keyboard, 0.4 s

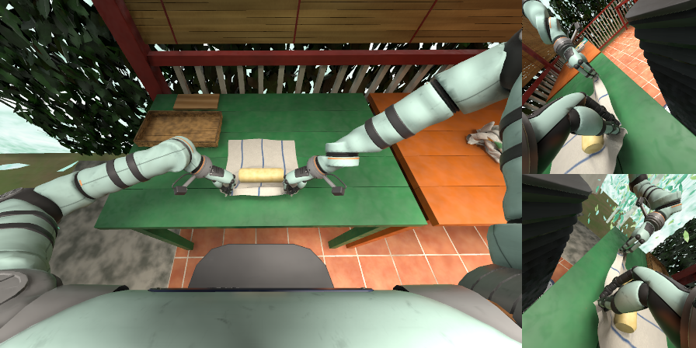R 102 519 244, 0 100 -9, -99 1 11, 0, tips 14 38 104, 18 46 104, 3 37 105. L -111 519 245, 0 100 -9, -99 -1 -11, 0, tips 13 -36 105, 19 -44 106, 3 -40 106. Base. Head 0 55. Camera 610, 0 86 51, 100 0 0

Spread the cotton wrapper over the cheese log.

R> r10 w14 k2 e1 L> r10 w13 k2
